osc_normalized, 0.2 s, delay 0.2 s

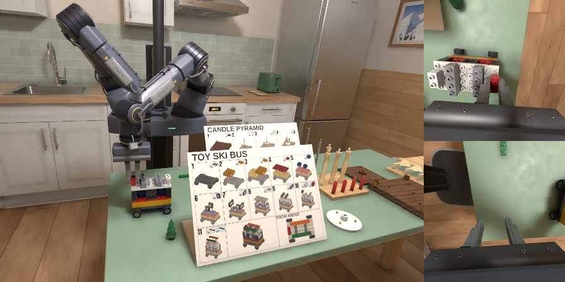R 311 -61 892, 0 0 -100, 99 16 0, 41. L 552 -79 885, -1 0 -100, 9 -100 0, 14. Base. Camera 1311 12 1298, -92 20 -34, 18 98 6

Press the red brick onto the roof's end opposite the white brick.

[0.000, 0.000, 0.000, 0.000, 0.000, 0.000, 0.25, -0.008, 0.003, -0.022, 0.000, 0.000, 0.000, 0.99, 0.000, 0.000, 0.000]
